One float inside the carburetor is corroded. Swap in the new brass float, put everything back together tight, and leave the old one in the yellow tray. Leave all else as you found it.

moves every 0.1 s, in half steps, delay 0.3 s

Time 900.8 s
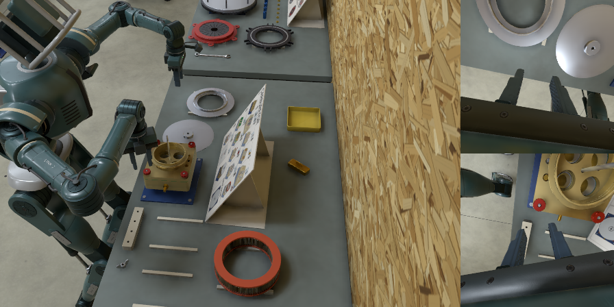C543 R429761512501600502596498528036e410713440 L449766629502600504490504401043e389715679

R502518516
R501512512
R501506508
hold
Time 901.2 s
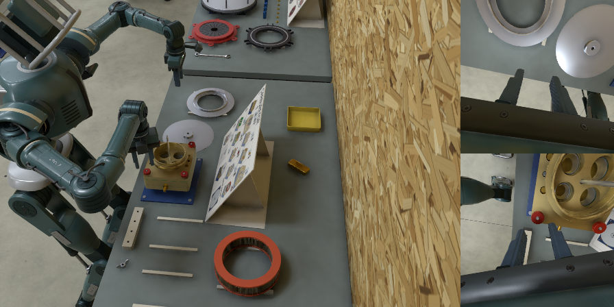C543 R429766517501600501597499525036e413715444 L449766629502600504490504401043e389715679

hold
hold
hold
R500502500
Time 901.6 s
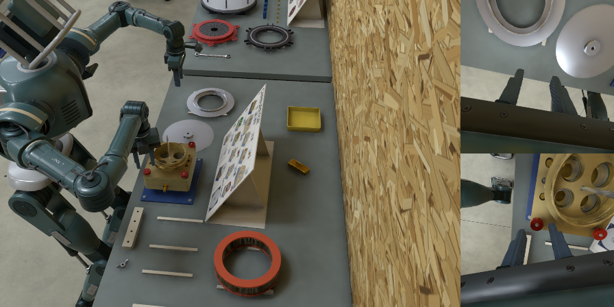C543 R429767519501600501597499525036e414716446 L449766629502600504490504401043e389715679

R500506500500500500503
R500512500
R500518500500500500495
R498522500
R498524500500500500493
R500522500
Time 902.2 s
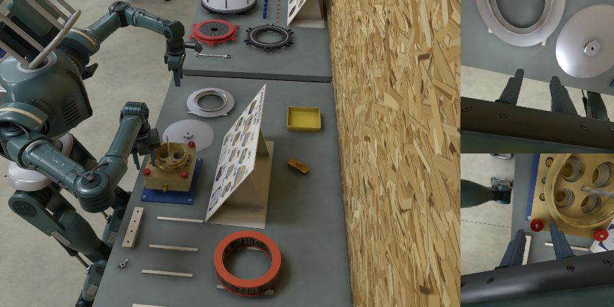C543 R429769519501600501597499525039e414717446 L449766629502600504490504401043e389715679

R502518500
R502512500
R500508500
hold
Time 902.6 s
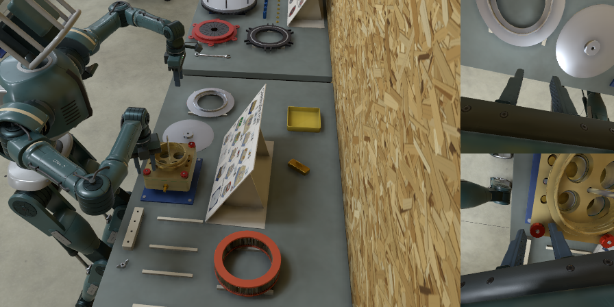C543 R429774519501600501597499525032e414719446 L449766629502600504490504401043e389715679

hold
R500500500500500500468
hold
hold
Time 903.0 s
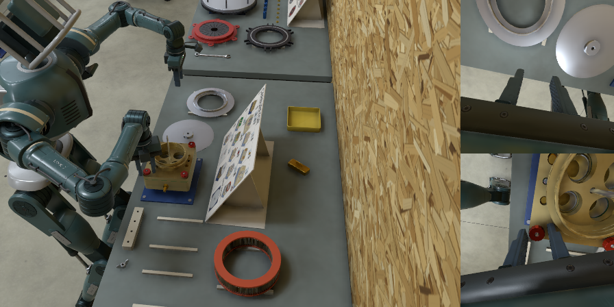C543 R429776519501600501597499525032e414720446 L449766629502600504490504401043e389715679

hold
hold
hold
R500500500500494500500
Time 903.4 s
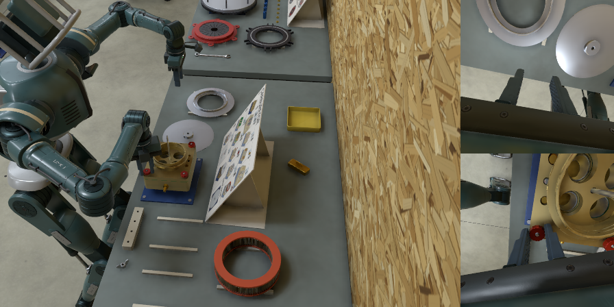C543 R429776519501600501597499525023e414720446 L449766629502600504490504401043e389715679

R500500500500484500500
R500500500500468500500
R500500500500454500500
R500500500500442500500
R500500500500430500500
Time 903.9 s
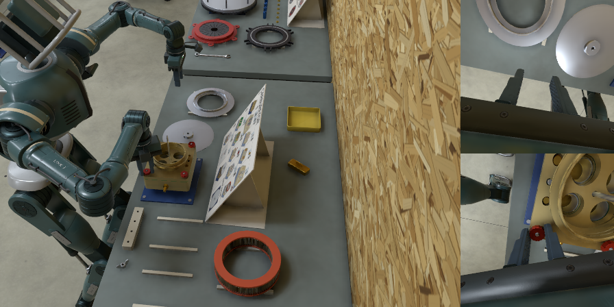C543 R429776519501600501594499534023e414720446 L449766629502600504490504401043e389715679

R500500500500420500500
R500500500500412500500
R500500500500404500500e502488500
R500500500500400500500 Le498500500
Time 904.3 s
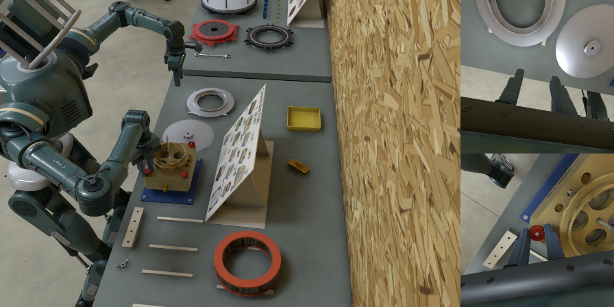C543 R429776519500600502568499573023e414720446 L449766629502600504490504401043e389715679

R500500500500400500500
R500500500500400500500
R500500500500400500500
R500500500500400500500
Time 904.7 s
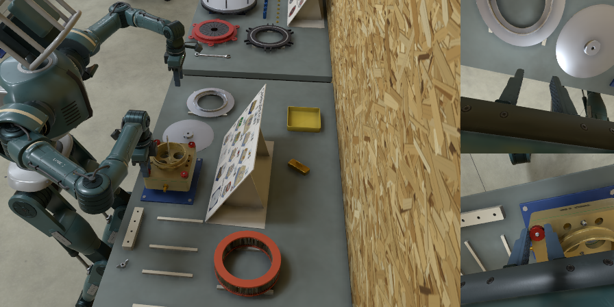C543 R430776519499600501501499600023e414717446 L449765629502600503490504401043e389716679

R500500500500400500500
R500500500500400500500
R500500500500400500500
R500500500500400500500
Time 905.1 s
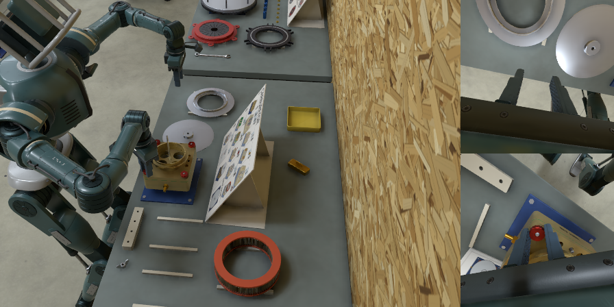C543 R429776520498600500431499573023e414717446 L449766629502600504490504401043e389715679

R500500502500398500500
R500500502500400500500
R500500502500400500500
R500500502500400500500
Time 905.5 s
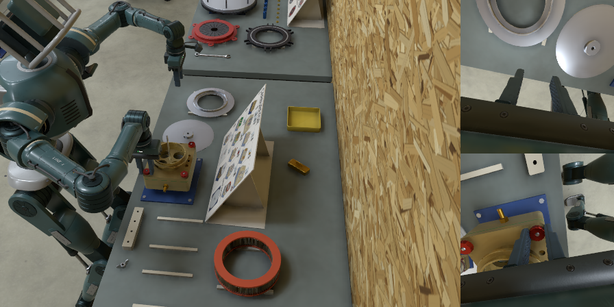C543 R429776520499600499400499505023e414716446 L449766629502600504490504401043e389715679

R500500502500398500500
R500500502500398500500e500490500
R500500500500400500500 Le498500500
R500500500500400500500
